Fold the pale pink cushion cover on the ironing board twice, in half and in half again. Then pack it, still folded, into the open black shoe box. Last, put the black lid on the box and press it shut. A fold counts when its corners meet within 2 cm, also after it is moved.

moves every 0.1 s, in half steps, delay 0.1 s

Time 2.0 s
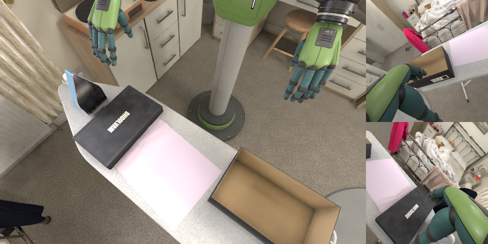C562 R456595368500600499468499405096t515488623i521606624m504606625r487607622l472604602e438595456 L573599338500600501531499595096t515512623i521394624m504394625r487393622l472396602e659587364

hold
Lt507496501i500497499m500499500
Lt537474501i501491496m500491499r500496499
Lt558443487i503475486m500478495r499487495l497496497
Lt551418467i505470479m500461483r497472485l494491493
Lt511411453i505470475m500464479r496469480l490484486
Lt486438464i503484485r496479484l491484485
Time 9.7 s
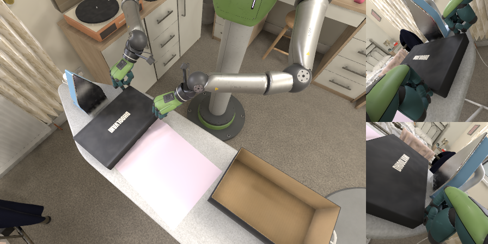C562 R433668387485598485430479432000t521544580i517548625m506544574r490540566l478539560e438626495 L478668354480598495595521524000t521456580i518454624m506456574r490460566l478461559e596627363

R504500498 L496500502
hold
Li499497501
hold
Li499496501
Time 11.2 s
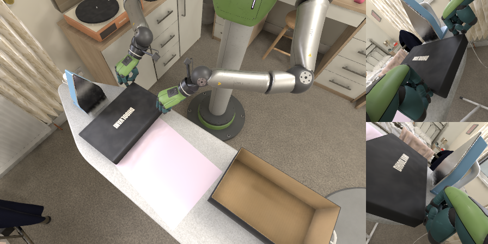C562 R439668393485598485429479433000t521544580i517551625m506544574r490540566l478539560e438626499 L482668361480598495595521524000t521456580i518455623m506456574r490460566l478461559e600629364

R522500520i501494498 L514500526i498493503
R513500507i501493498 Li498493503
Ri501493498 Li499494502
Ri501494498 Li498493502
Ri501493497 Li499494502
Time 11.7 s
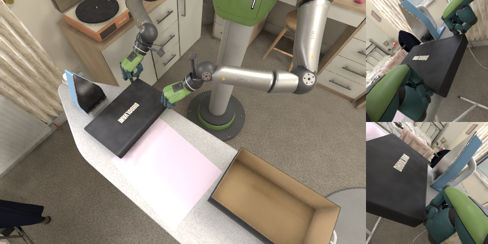C562 R442668398485598486429479433000t521544580i517550625m506544574r490540566l478539560e438625503 L486668365480598495595521524000t521456580i517454624m506456574r490460566l478461559e603631365

Ri501493498 Li498493502
R505498497i501493497 L496496505i498492502
R501484502i501494498 L501478502
R496466505i501493497 L508456498501502502500
R495446503i501495498e487472500 L511442499498500505500
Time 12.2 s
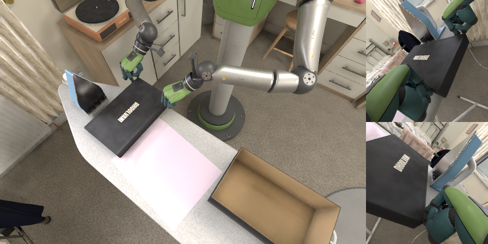C562 R442667398485598486429479432000t521544580i518545623m506544574r490540566l478539560e438625503 L486667365480598495595521524000t521456580i517452625m506456574r490460566l478461559e604630364

R494434501i500499500 L510440501495498512500i499494502
R487426500502496499500i499503502 L509454504494498522500i500501500
R479422500504490498500i499504501 L510468506493496529500i501503499e540522510
R476422497504488495500i499503501 L509476509492496532500i501505499
R476424497504488495500i499504502 L507476510491496534500
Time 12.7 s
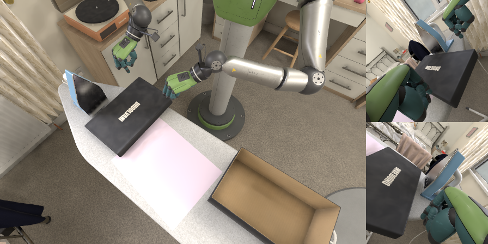C562 R439650399486598486432480430000t521544580i518544623m506544574r490540566l478539560e434616504 L488654366466593491590536524000t521456580i517449625m506456574r490460566l478461559e610630364

R474424498503488496500 L510478510491496534500
R474424498504488498500 L510478510489494535500
R476426497504490498500 L509478509489494535500
R478434496503490496500 L507478510490496533500
R487462498 L506486506495498521500
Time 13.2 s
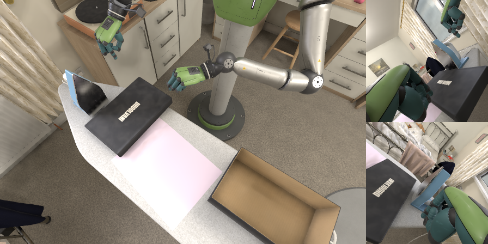C562 R433629398491599488439485422000t521544580i517546624m506544574r490540566l478539560e432608503 L489647369439577481573564523000t521456580i518453624m506456574r490460566l478461559e620644374

R496486500 L502496504498498508500
hold
R500500500
hold
Lt500499505i499492502m500500503r500500501
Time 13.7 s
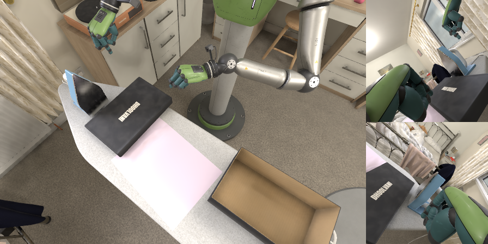C562 R431624398492599488441486420000t521544580i517546624m506544574r490540566l478539560e431606503 L490644369432570478567571522000t521456580i518453624m506456574r490460566l478461559e621649379

Lt498506526i498476505m499499518r500501512l500501504
Lt496528542i500455503m498481540r499493536l500501524
Lt495552536i502453499m498451545r498459553l497479545
Lt496548518i504464496m499441531r498441543l492444541
Lt498532502i504480496m500456511r499446519l494440520
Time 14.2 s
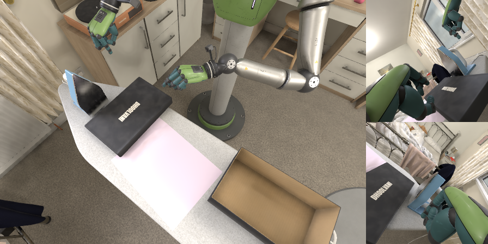C562 R431624398492599488441486421000t521544580i517546624m506544574r490540566l478539560e431606503 L490645369432570478567571522039t517480622i517414629m504439615r489452603l478462585e621649379

Lm500479500r500473503l498460500
Lt500505499r500486498l501483494
Lr500492498l501493497
Rt500501505i499508503m500499503 Ll500494497
Rt499496523i499525505m499502518r500499509l500499503
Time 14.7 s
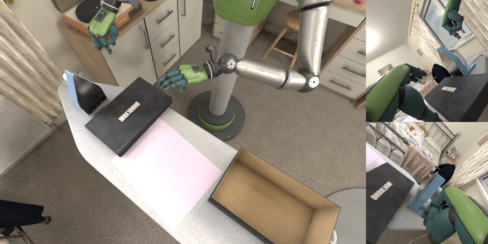C562 R431624398492599488441486421000t521544580i517546624m506544574r490540566l478539560e431606503 L490645369432570478567571522096t515512623i521396625m504394625r488395622l472399604e621649379

Rt496475541i500543503m498522541r499504532l500498521
Rt495452537i502549498m498544545r497536553l498519544
Rt496449520i502531497m499554532r495562545l494554542
Rt498468504i504518496m500539511r498555523l492564521
Rt500486498i503507498m500523501r501534502l497544500
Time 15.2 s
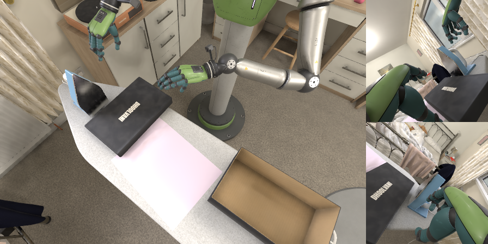C562 R431624398492599488441486421073t516503625i518599626m504582624r486570620l476556604e431606503 L490645369432570478567571522096t515512623i521396625m504394625r488393621l472396602e621649379

Rt500495499m500511499r502515498l500519493
Rr501508498l501508496
Rm500502500 L497502506500500504500t500491501i500504500m500505500r500505500l500503502
L484506525495500516500t500486501i500510500m500511500r500511500l500507504
L473510542491500525500t500485501i500511500m500513500r500513500l500509504
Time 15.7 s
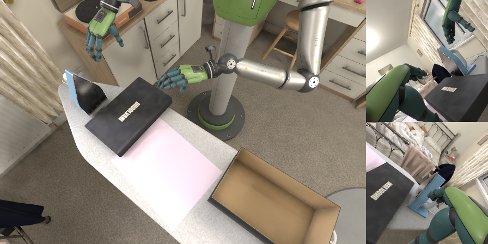C562 R431624398492599488441486421096t515488623i521606624m504606625r488606622l472604602e431606503 L489645369432570478567571522096t515512623i521396625m504394625r488393621l472396602e621650380

L467512552489500531500t500487500m500513500r500513500l500509504
L466516555490500533500t500487500i500508499m500513500r500513500l500508503
L466516555490500533500t500493500i500512500m500512500r500513500l500509502
L468516551489500531500t500493500i500513500m500511500r500511500l501509501
L473520542489500531500t500495500i500506500m500505500r500505500l500507500
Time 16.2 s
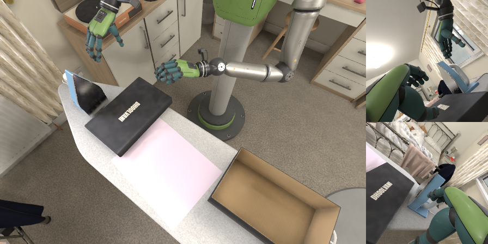C562 R431624398492599488441486421096t515488623i521606624m504606625r488607621l472605602e431606503 L481647382417550474547587515063t515490624i521412625m504413625r488413621l472409608e613668410

L478530535492500527500t500496500i500504500m500504500r500503500l500506500
L482548530493500517500t500499500m500501500e461502592
L484558525497500511500t500492499i500506500m500503500e476498552
L488556516498500508500t499500500i500501500m500500501e484498525
L493542508i500499500e490498510
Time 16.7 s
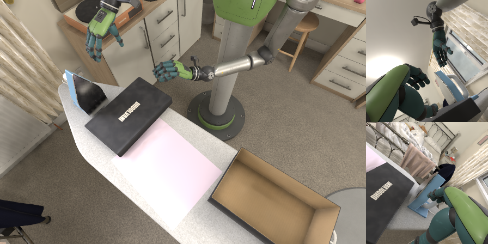C562 R431624398492599488441486421096t515488623i521606624m504606625r488607621l472605602e431606503 L474656394408527472526596508046t515483624i521423625m504422625r488422621l472420609e601672440

L497522504m500499500e496500502
L500506500500500500500t500501500e499500498
Le501500497
hold
L496504497
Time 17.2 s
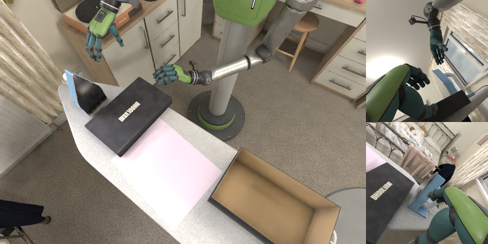C562 R431624398492599488441486421096t515488623i521606624m504606625r488607621l472605602e431606503 L473662395407524472523597507047t515484624i521422625m504422625r488422621l472420609e600672441

L491518491e492500486
L486526483e490498473
L483518477e486498466
L480506476e485496465
L481502478e486496469
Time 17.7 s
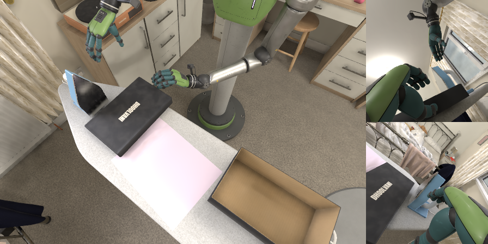C562 R431624398492599488441486421096t515488623i521606624m504606625r488607621l472605602e431606503 L470666392407524472523597507047t515484624i521422625m504422625r488422621l472420609e598671437

L489502483e490496478
L493500492
L499504498
L500516500e501500493
L500526500e502500487
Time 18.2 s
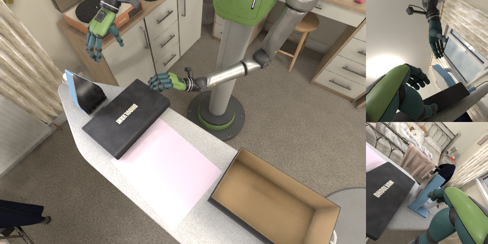C562 R431624398492599488441486421096t515488623i521606624m504606625r488607621l472605602e431606503 L468666388407525472523597507047t515484624i521422625m504422625r488422621l472420609e596671432

L498528501e501498488
L500524500e499498494
L500512500e498500496
hold
hold
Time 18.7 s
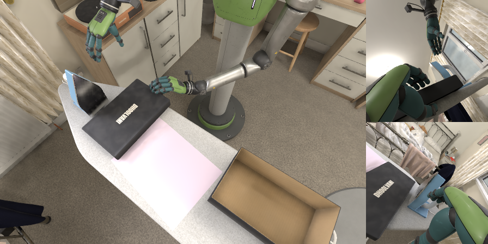C562 R431624398492599488441486421096t515488623i521606624m504606625r488607621l472605602e431606503 L468672388407524471523597507047t515484624i521422625m504422625r488422621l472420609e596670429

Lt500496500i500504500m500504500r500504500l500505500
Lt500495500i500505500m500505500r500505500l500506500
Lm500505500l500506500
Lt500496500i500505500m500505500r500505500l500506500
Lt500496500i500505500m500505500r500505500l500506500
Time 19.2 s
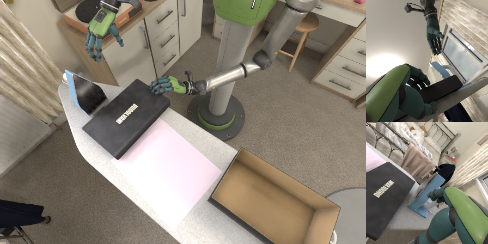C562 R431624398492599488441486421096t515488623i521606624m504606625r488607621l472605602e431606503 L468672388407525471523597507038t515480624i521427625m504426625r488426621l472426609e596670429

Li501500500m500505500r500505500l500505500
Lt500496500i500499500m500499500r500505500l500505500
Lt500496500r499500500l500505500
Lt500496500r500499500l500505500
Lt500496500l501500500
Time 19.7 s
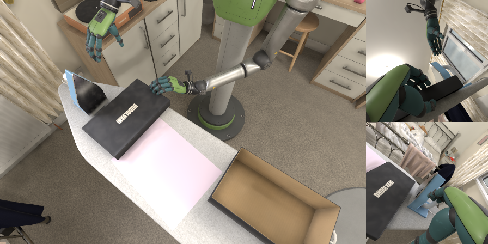C562 R431624398492599488441486421096t515488623i521606624m504606625r488607621l472605602e431606503 L468672388407524471523597507032t515475624i521428625m504429626r488431622l472433609e596670429

Lt500496500
Lt500496500
Lt500496500
Lt499496500
Lt499496500
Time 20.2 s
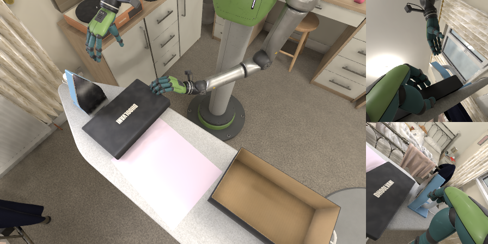C562 R431624398492599488441486421096t515488623i521606624m504606625r488607621l472605602e431606503 L468672388407525471524597507027t516469625i521427626m504427626r488429622l473433609e596670429

Lt499496500
Lt499495500
Lt500494500
Lt500496499i500502500m500501500l500499500
Lt501488496i500507499m500504499r500502499
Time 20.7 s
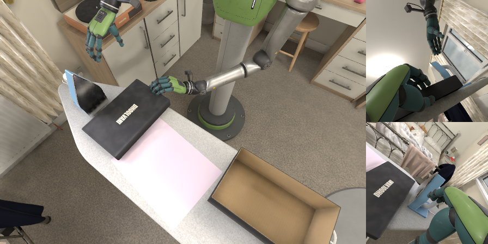C562 R431624398492599488441486421096t515488623i521606624m504606625r488607621l472605602e431606503 L468672388407525471524597507025t515467625i521427626m504427626r488429622l472433609e596670429

Lt501480492i500511498m500506498r500504499
Lt502477490i500512497m500507498l500501500
hold
Lt502476490m500508498l501502500
Li499510498r500503499l501502500
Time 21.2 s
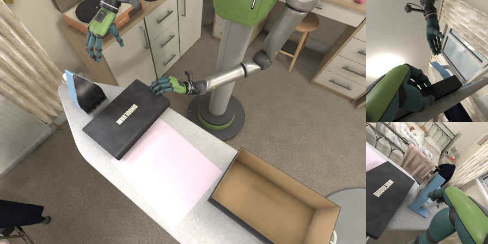C562 R431624398492599488441486421096t515488623i521606624m504606625r488607621l472605602e431606503 L468672388407524472523597507021t515465625i522431625m504428625r487429622l472432609e596670429

hold
hold
L501474502e510500493
L502448504e518502483
L504440503e518500483
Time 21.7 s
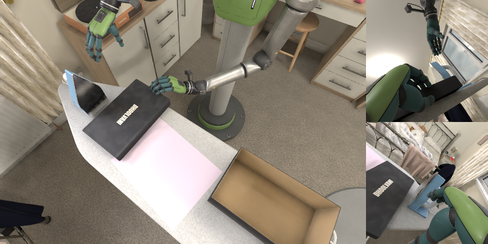C562 R431624398492599488441486421096t515488623i521606624m504606625r488607621l472605602e431606503 L468670388407524472523597507021t515466625i521432625m503428625r487429621l472432609e596670429

L503448505
L502468504
hold
hold
hold
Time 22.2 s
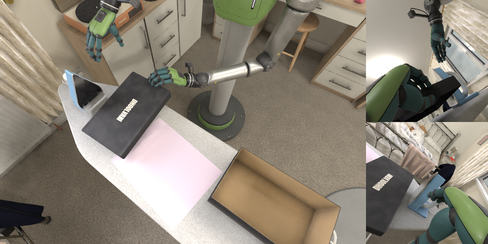C562 R431624398492599488441486421096t515488623i521606624m504606625r488607621l472605602e431606503 L468660389408525471524597507021t517465625i521431625m503428626r487430621l473433609e599671427

L523488483498500501500
L546474464
L562466451496500502500
L567464448496498502500
L571462446496498502500
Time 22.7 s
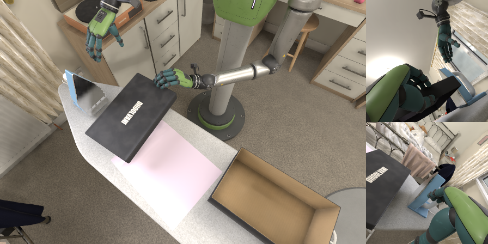C562 R431624398492599488441486421096t515488623i521606624m504606625r488607621l472605602e431606503 L476656382407524471523597506021t517465625i521431625m503428626r487430621l473433609e607671422

L570464449496498502500
L569464447496498502500
L571464446496498502500
L569464447496498500500
L571464446496498500500
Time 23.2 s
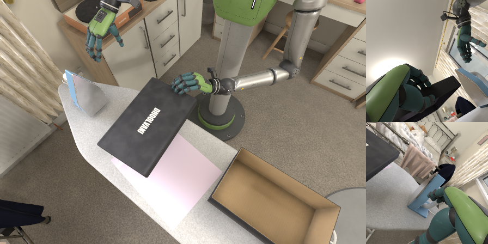C562 R431624398492599488441486421096t515488623i521606624m504606625r488607621l472605602e431606503 L495646367408523469522597504021t517465625i521431625m503428626r487430621l473433609e623668411

L571466446496500502500
L571472446496500502500
L574478447496498502500
L575482450498496501500
L579488448
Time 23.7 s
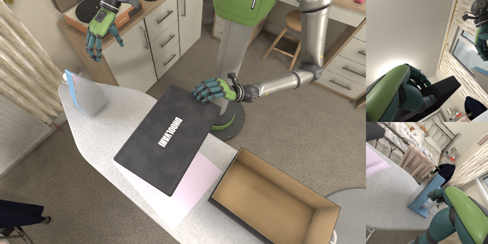C562 R431624398492599488441486421096t515488623i521606624m504606625r488607621l472605602e431606503 L515638352408521467522598502021t517465625i521431625m503428626r487430621l473433609e641659401

L578494447500496500500
L578496447
L577496449
L579494448498496501500
L577496449t501480492i500508498m501506498
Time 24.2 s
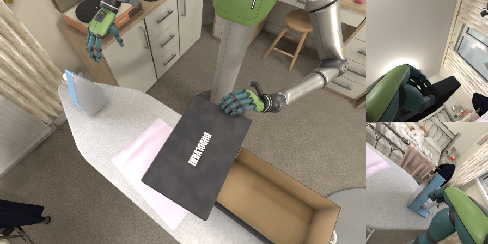C562 R431624398492599488441486421096t515488623i521606624m504606625r488607621l472605602e431606503 L535636339409521464522598503021t517465625i521431625m503428626r487430621l473433609e657649398

L579496448500496500500t500482493i500507498r500501500
L579496448500496500500t500480492i500509498r500502500
L577500449500496500500t500482493i500507498
L579502448500496500500
L579504448t500480492i499508498
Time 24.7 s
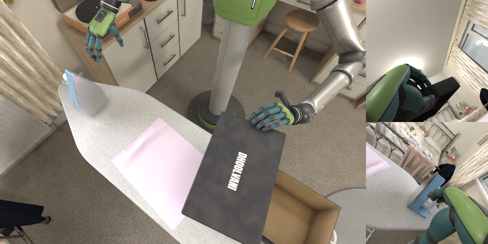C562 R431624398492599488441486421096t515488623i521606624m504606625r488607621l472605602e431606503 L559635323410521461522598503021t517465625i521431625m504427626r487430621l473433609e669638396

L580508450498496501500t498484494i499502500
L578510451498496501500t498483494i500502500
L571512455500496500500t498485494i500501500l500499500
L559512461
L547510470500498500500t498483494
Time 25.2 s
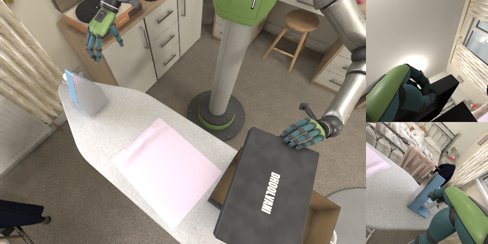C562 R431624398492599488441486421096t515488623i521606624m504606625r488607621l472605602e431606503 L580637310412521458521598504016t519462624i521438624m503425626r487429622l473433609e674630395

L529506482t499481492i500502499m501510497l500501500
L510502493500498500500t499479491i500503499
Lt499482493i500501500m501509498
Lt498486495i500498501
L498502501i500497501
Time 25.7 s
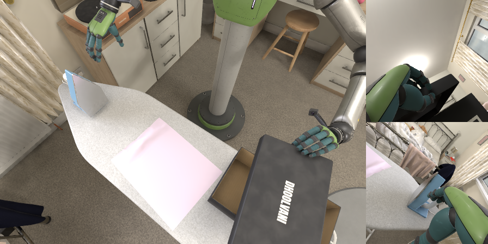C562 R431624398492599488441486421096t515488623i521606624m504606625r488607621l472605602e431606503 L587638306412521457521598504015t519462624i521440623m503425626r487429622l473433609e674629394

L500512500497500499500
L503522501492500498500
L503524501492500498500t498484493i500499500
L500522500493500499500t498482492m501510497
L502520499493500499500t499480491i499501500m501511497r501504499
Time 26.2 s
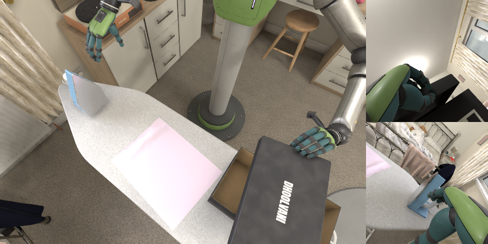C562 R431624398492599488441486421096t515488623i521606624m504606625r488607621l472605602e431606503 L587641306412520457523597500015t519462624i521439623m504425626r487429622l473433609e673631394

L502518499495500498500
hold
L500502500i500501500
hold
hold
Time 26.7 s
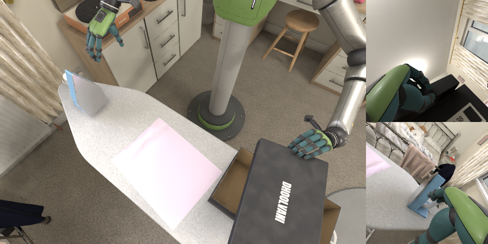C562 R431624398492599488441486421096t515488623i521606624m504606625r488607621l472605602e431606503 L587645306412519456523597496015t518462624i521439623m504425626r487429622l473433609e671633393

L502502499
L502504499t499484494m501508498r500503499
L500502500t500495498m500503499r500501500
L498498501t500501500i500499500m500499500r500499500l500499500
Lt500501500i500498500m500499500l500498500
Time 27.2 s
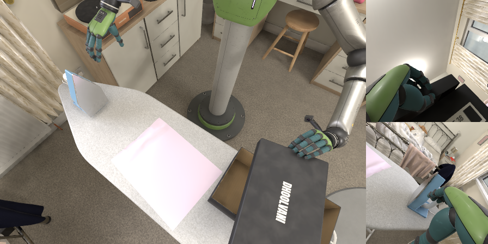C562 R431624398492599488441486421096t515488623i521606624m504606625r488607621l472605602e431606503 L587645306412519456523597496015t518462624i521440623m504425626r487428622l473433609e671633393

L502498504t500502500i500497500m500498500r500498500l500497500
L507496526t500503500i500496500m500497500r500497500l500497500
L510494549500498500500
L499488553508494493500t499512500i500491501m500493499r500493500l500493500
L480480543515490485500t498519500i500484502m500490499r500488500l500488500
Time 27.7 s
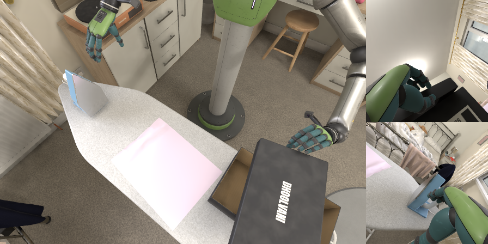C562 R431624398492599488441486421096t515488623i521606624m504606625r488607621l472605602e431606503 L589644311413519455523597496022t519466624i521436623m503421626r487425622l473429609e675631397

L463474536522486481500t497523500i500479502m501486499r500485500l500484500e542454523
R503502496 L456472533525484480500t498522500i500480501m501484500r500484500l500486499e532464521
R517506477502502499500 L454472532524484478500t498521500i500482500m500483500r500482500l500488497
R535510451504504498500e502518433 L451470531524482478500t500516501i500482499m500487500r500484500l500488495
R552514431504504498500e507522408 L447472528524482478500t500517499i500486499l500489495
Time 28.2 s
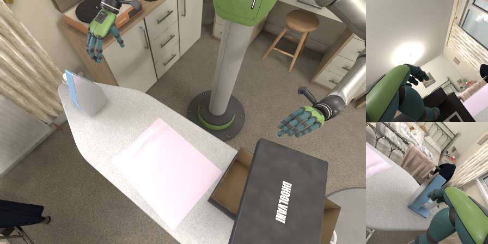C562 R433625396492599489440487421096t515488623i521606624m504606625r488607621l472605602e431607500 L580638321424542450539590518076t516495625i521409625m504401626r487403622l473409609e684623404

R559518420504506498500 L441474525524484478500l499490495
R562520417504506498500 L438482511523486476500
R564518416504506498500 L433490498524488473500
R565518415504506498500 L424496486526490472500
R564520416505508497500 L415502478526490472500
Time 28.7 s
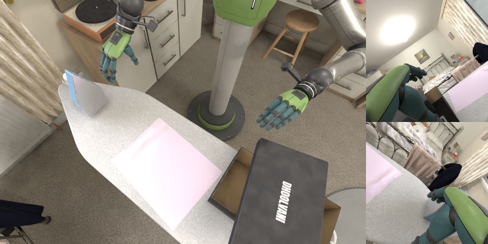C562 R446629378494600492437490423096t515488623i521606624m504606625r488607621l472605602e436614472 L566634325441566453551576541096t516512623i521394624m504394625r487393622l472396602e674636402

R559524416505508497500 L412504475524490473500
R553532417504506498500e549502414 L412502475524492473500
R541546416504504498500 L409500474524492473500
R527562420 L410504471524492473500
R514570424501500497500 L418516462523494476500
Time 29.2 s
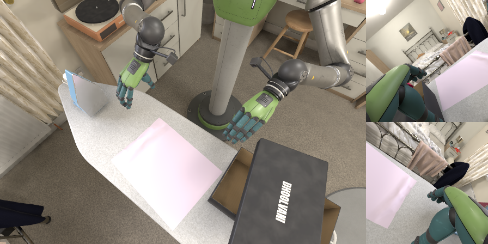C562 R462636355496600497432495427096t515488623i521606624m504606625r488607621l472605602e449616447 L543635320464587467563548561096t516512623i521395624m504394625r487393622l472396602e643641378

R507574428501498497500 L426530451523496479500
R502572433501500497500 L436546437519496481500
R503564442501500497500 L448558428517498484500
R504552452 L452564424515500485500
R502540462499500498500 L454566423514500488500
